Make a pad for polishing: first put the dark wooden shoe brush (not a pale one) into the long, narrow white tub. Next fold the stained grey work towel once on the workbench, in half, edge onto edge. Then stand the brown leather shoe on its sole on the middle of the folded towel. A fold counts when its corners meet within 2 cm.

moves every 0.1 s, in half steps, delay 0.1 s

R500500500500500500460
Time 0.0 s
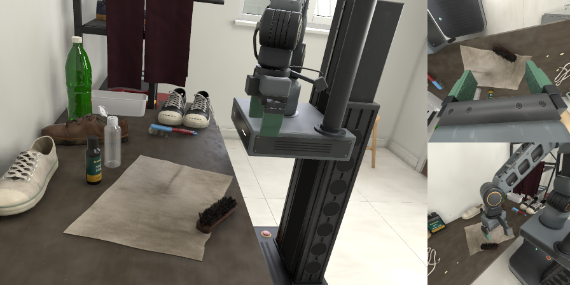C524 R532563422500600501511501401094e553469492

R494500509500500500460
R484502522500500500460
R470506543
R456508563502500500460
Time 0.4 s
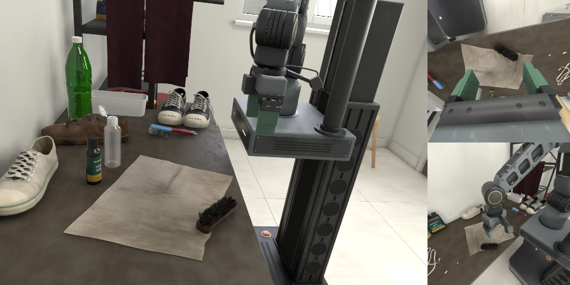C524 R530563425500600500511500401081e552469493

R446508578504500501460
R441510583504500501460
R438512586
R438510588
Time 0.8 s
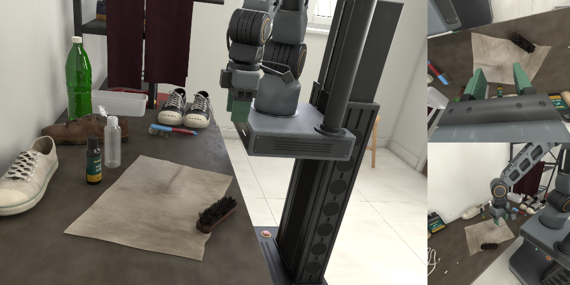C524 R518566441501600502511502401048e551466501

R438510588504498503500
R440510587
R438510584504500501500
R438510586504500501500
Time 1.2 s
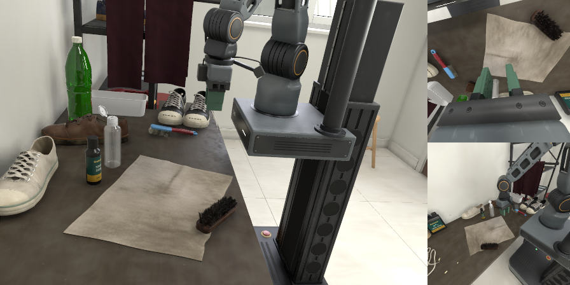C524 R504568460500600503512503401028e551465507

R438512586
R438512586504500503500
R438512586506500501500
R438514586
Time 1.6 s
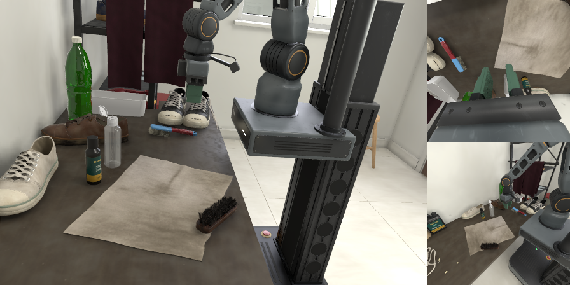C524 R491570479500600505512505401028e548465510

R438516586504498501500
R436516586504498503500
R436518584504500503500
R438520586504500501500
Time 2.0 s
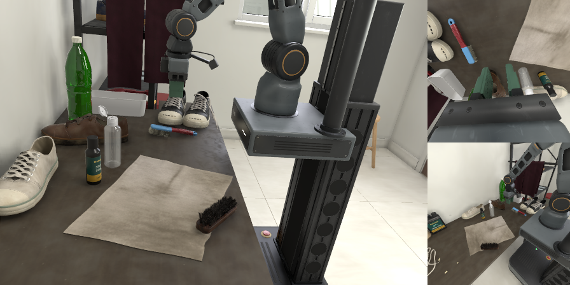C524 R477574498500600507512507401028e540467512

R438522586504500501500
R436522584504500503500
R438524584506500503500
R438526586
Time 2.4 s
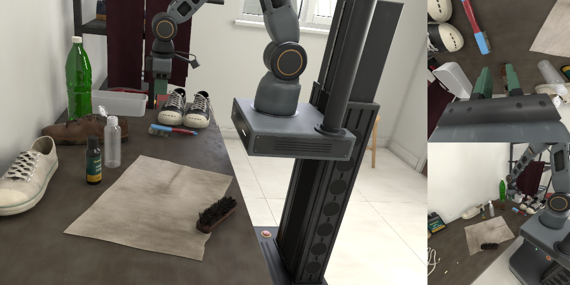C524 R464579516499600509512509401028e529470516

R438528584504498501500
R438530584
R438530584504500501500
R438532584
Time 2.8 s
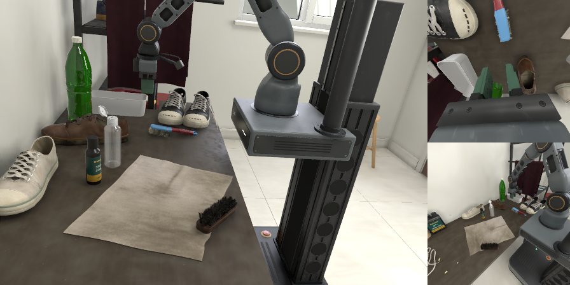C524 R452585535499599510513510401028e517477522

R438534584504500503500
R439534582504498503500
R444532575504498501500
R452528565
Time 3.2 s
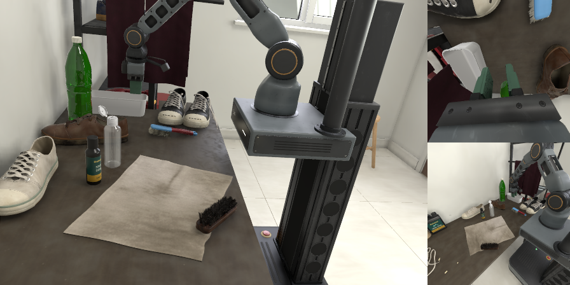C524 R439592553499599512513512402028e505487530

R465522547
R479512529502500502500
R490506512
R495502503
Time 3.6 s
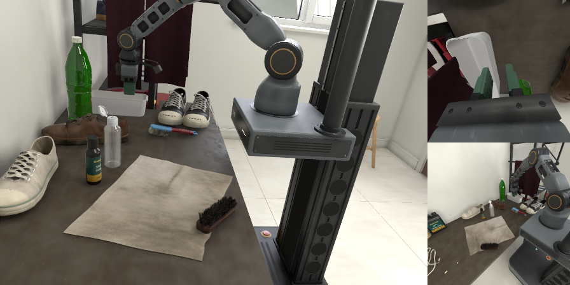C524 R433596562498599513513513402028e499495535

hold
hold
R500500502
R494508509500502500500
R489520516500504500500
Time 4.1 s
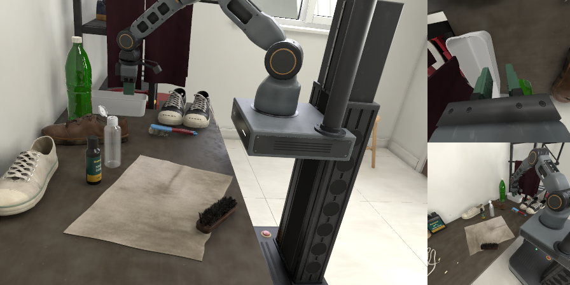C524 R432596562498599513513514402028e499496536

R484532522498506500500
R481536525498506500500
R488536520
R494532511
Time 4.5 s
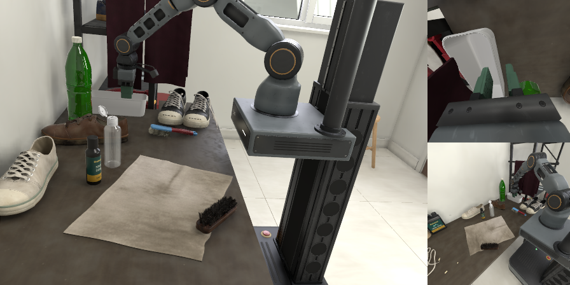C524 R429602566499599513510513401028e495502538

R497526506
R499520504
R500510502
hold
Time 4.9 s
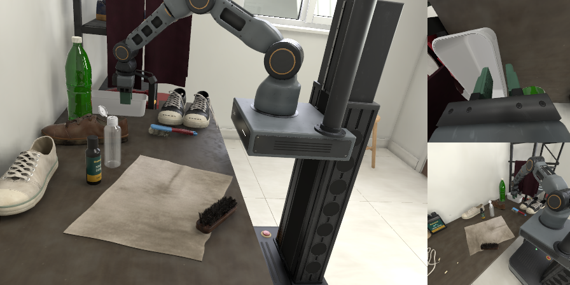C524 R428608568499599512509513401028e493507540

hold
R500500500500500500492
hold
hold
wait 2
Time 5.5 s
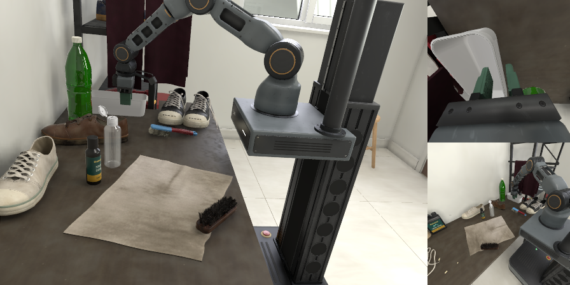C524 R428609568499599513509513401026e493507540

R500500500500500500492
hold
R500500500500500500495
hold
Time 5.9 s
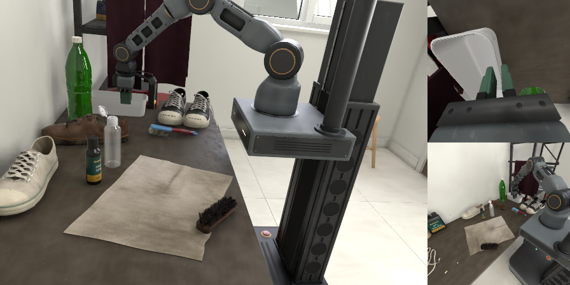C524 R428609568499599513509513401009e493507540

R500500500500500500497
hold
hold
hold
R500500500500500500497
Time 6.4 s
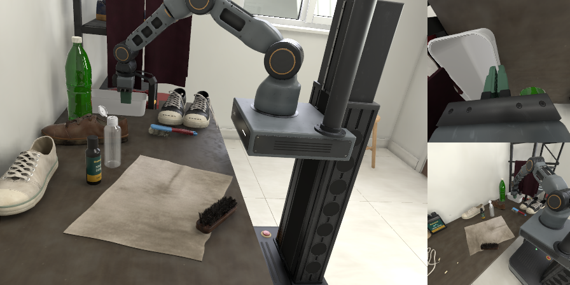C524 R428609568499599513509513401002e493507540

hold
hold
R499500494500506500500
R499498486500512500500
R498498475500516500500
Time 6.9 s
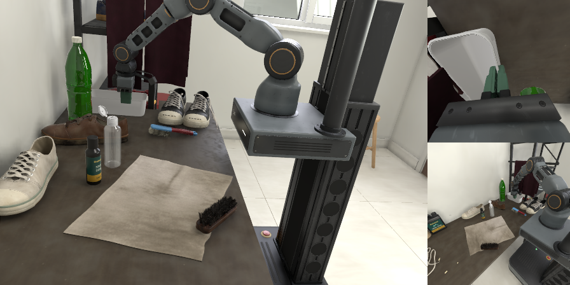C524 R428609568499599512508512401002e493507540

R499498471500520500500
R499500469500524500500
R498500467500526500500
R498500467500524500500
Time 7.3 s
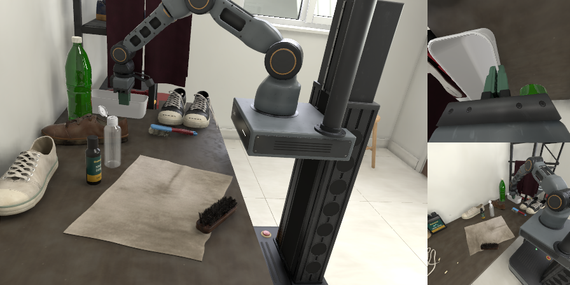C524 R428609562501599513493513401002e492507537

R499500473498522500500
R499500482498516500500
R498500487500510500500
hold
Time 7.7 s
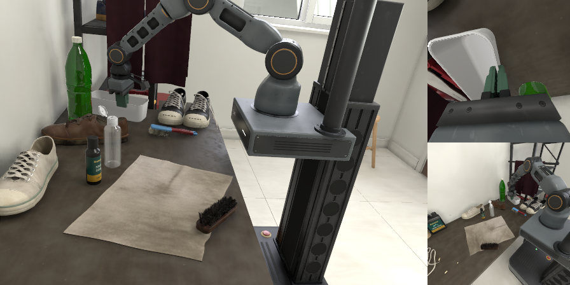C524 R428609556503599512477512403002e492507534

hold
hold
R500500500500500500520
hold
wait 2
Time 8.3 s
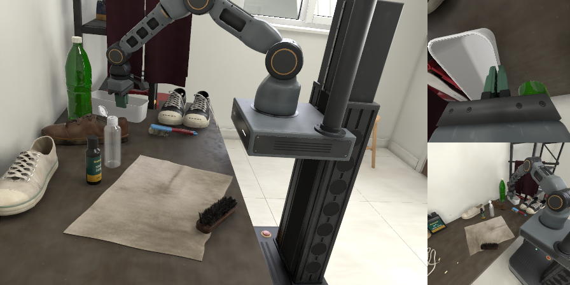C524 R427609555503599512475512404002e492507534

hold
hold
hold
hold
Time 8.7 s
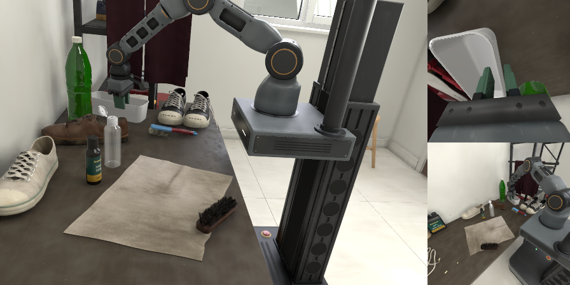C524 R427609555503599512475512404022e492507534

R500492500
R500476498
R504456491500498500540
R507436481500496500540
R525438464500492500540
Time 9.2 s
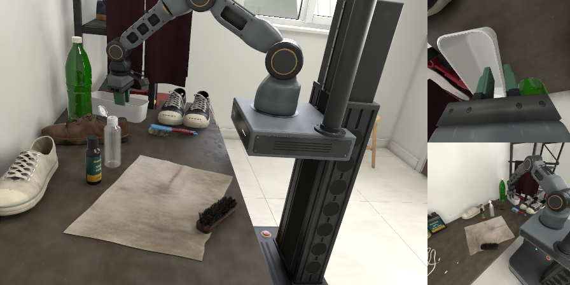C524 R428604554503599512476512404022e493503533

R549456442498484500540
R564472426498480500540
R567478421496478499535
R567484419496476497500
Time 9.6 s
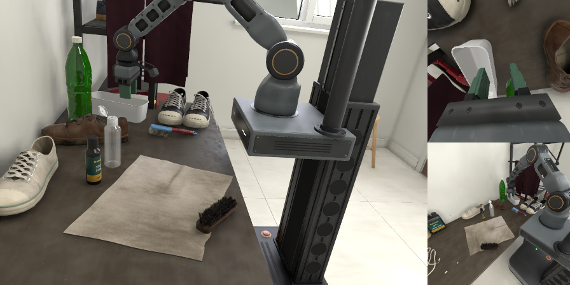C524 R437593543502599511486512402046e502490527

R566488416498476498500
R564492416498478498500
R562498414496478497500
R559502411496478499500
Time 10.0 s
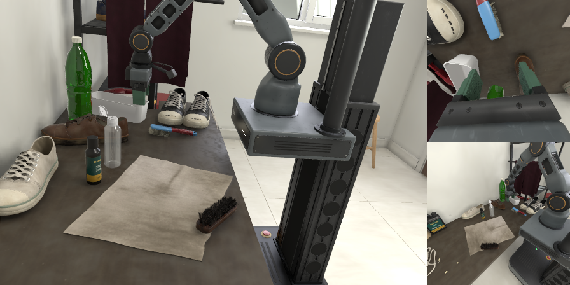C524 R451590525501599510503510401072e512481519

R557506411496476499500
R557508409496476497500
R557508411496478497500
R557506411496478499500
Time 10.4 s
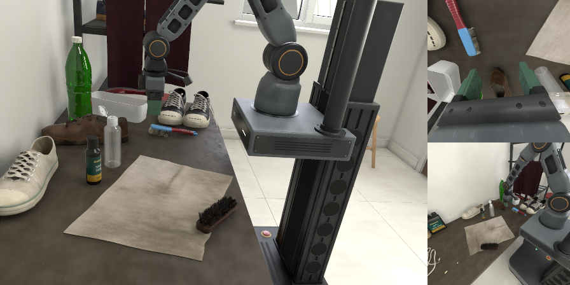C524 R463591505500600508521508402072e518476511

R557506411496478499500
R555508408498476500500
R555508408498476498500
R555508408496478497500
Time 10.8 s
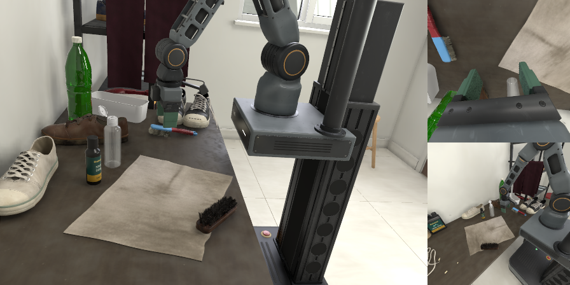C524 R476592486499600507537507407072e524475503

R557508411496478497500
R557508409496476499500
R555506408496478499500
R555506408496478497500
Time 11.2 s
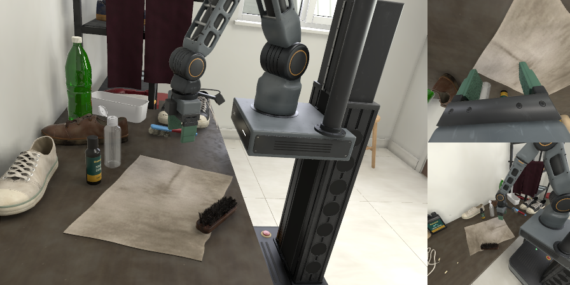C524 R488594466499600505552505415072e529475494

R555508408496478497500
R555508408496476499500
R555508408496476499500
R555506406496478497500
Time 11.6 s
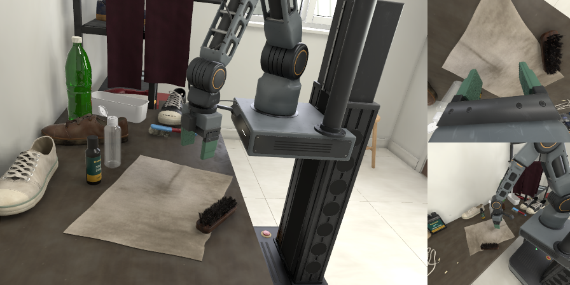C524 R500595447498600503566503425072e533477485

R555508406496478497500
R552508414496478499500
R544506427498482500500
R532504445498486498500
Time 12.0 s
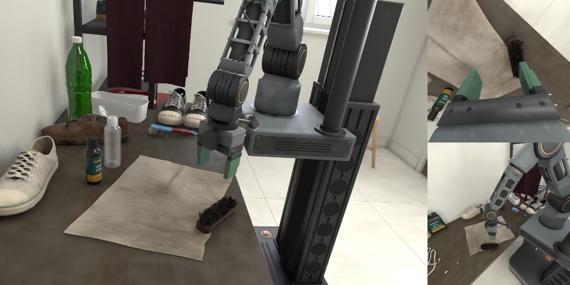C524 R512597428499600501578502437072e538481475

R518502467498492498500
R509502485498496500500
R503500494
R500500498
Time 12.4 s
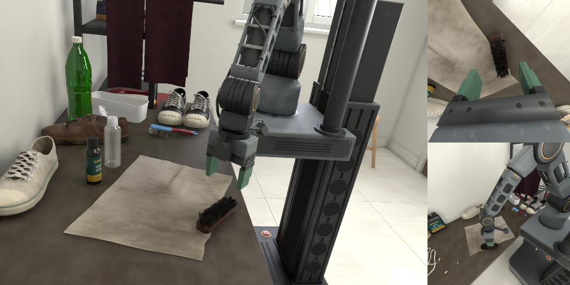C524 R517598420499600500582501443072e540483471

hold
hold
R498514500
R498528500
R498546500
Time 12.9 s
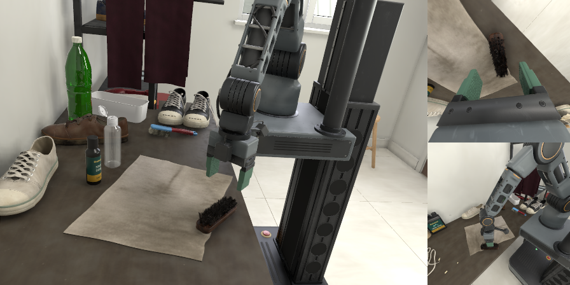C524 R517599419499600500582500443072e540484470

R498558500
R498560500
R498552500
R500546500
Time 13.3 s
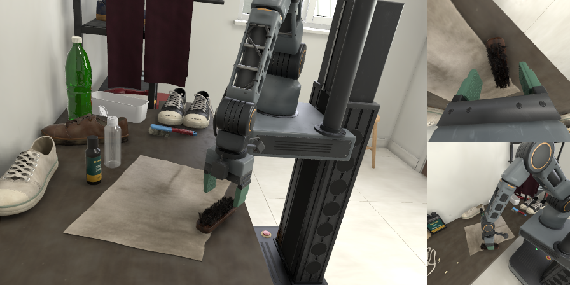C524 R517610419500600500582501443072e537491464

R500542500
R500530500
R500516500
R500506500
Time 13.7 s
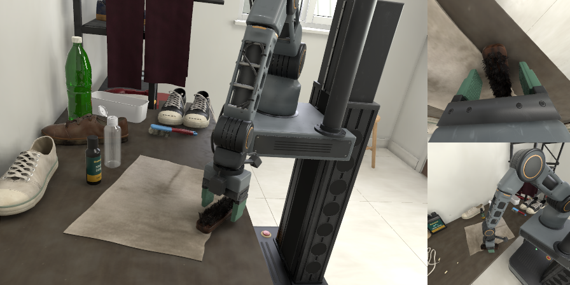C524 R517619419500600500582501443072e535496460

hold
hold
R500500502500500498492
hold
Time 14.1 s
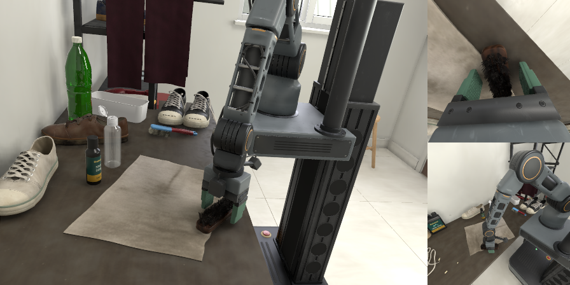C524 R517620419500600500582500443072e535497460

hold
hold
R500500500500500500492
hold
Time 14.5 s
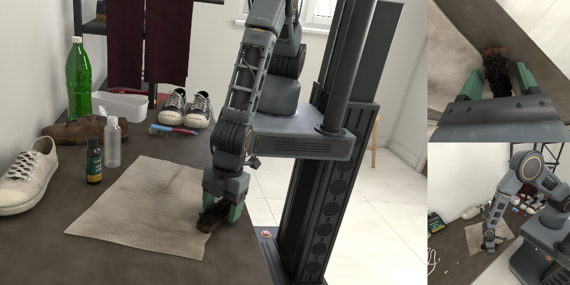C524 R517620419500600500582500443060e535497460

R500500500500500500492
hold
R500500500500500500492
hold
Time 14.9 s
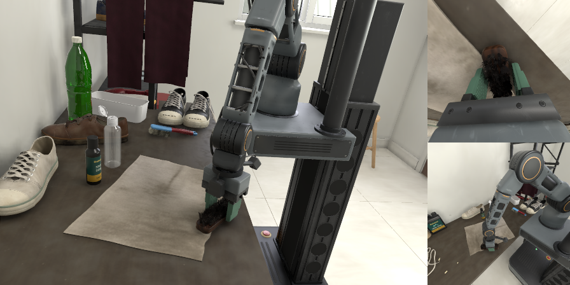C524 R517620419500600500582500443044e535497460

R500500500500500500492
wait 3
R500500500500500500492
hold
hold
R500482500
R500460502
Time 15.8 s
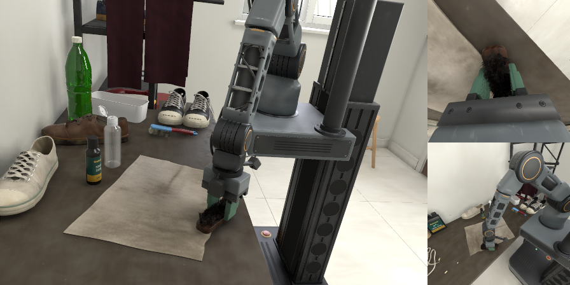C524 R517620419500600500582500443037e535497460

R496432509
R490414521500502500500
R476416542500510500500
R462432564500518500500
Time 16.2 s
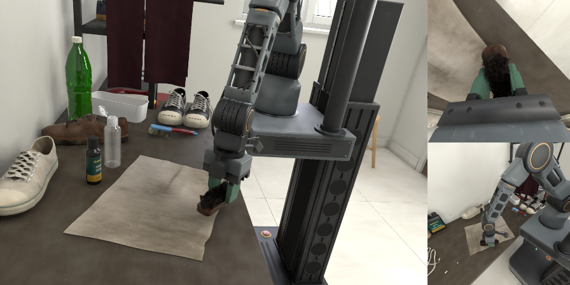C524 R516607421500600500582500442037e537488467

R453454581500522500500
R447472590500524500500
R444484596502524500500
R444488596502524500500
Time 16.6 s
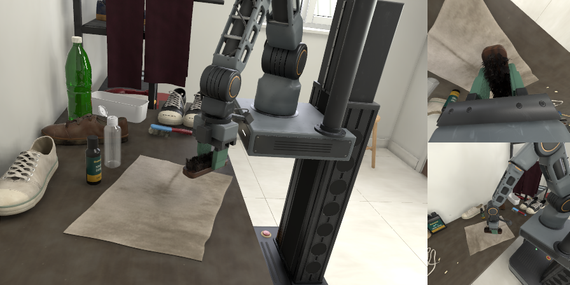C524 R506596437500600499572499430037e535478481

R444488596502524500500
R444488596502524500500
R442488595500522502500
R442488595500522502500
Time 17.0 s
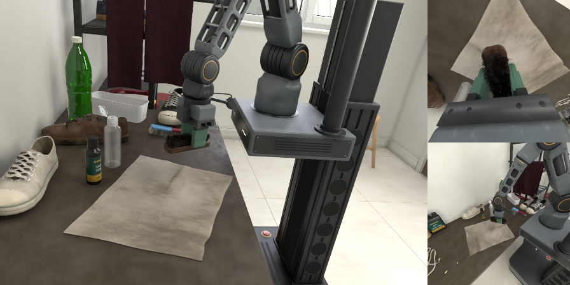C524 R494593458501600500558499419037e532474492

R444490596502524500500
R442490595502524500500
R442492595502524500500
R442494597502524500500
